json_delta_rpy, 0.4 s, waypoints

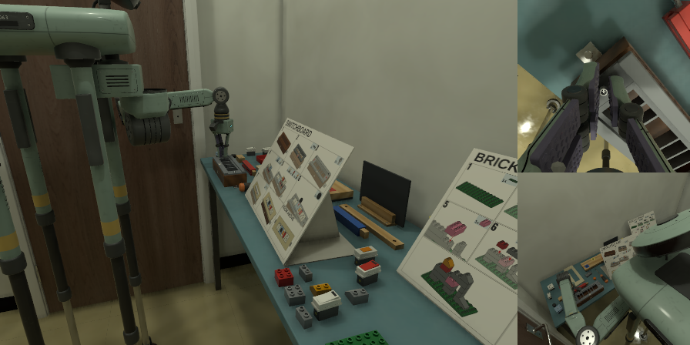R 515 319 829, 0 0 -100, 74 -68 0, 8. Base. Camera 255 -994 1184, 29 90 -32, 95 -31 -1

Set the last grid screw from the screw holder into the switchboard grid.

{"arm": {"position": {"x": -4.1, "y": 2.1, "z": -1.9}, "rotation": {"roll": -0.1, "pitch": -0.2, "yaw": 47.4}, "grip": 0.19}, "base": {"forward": 0.1, "left": -0.1, "turn_left": 0.0}}
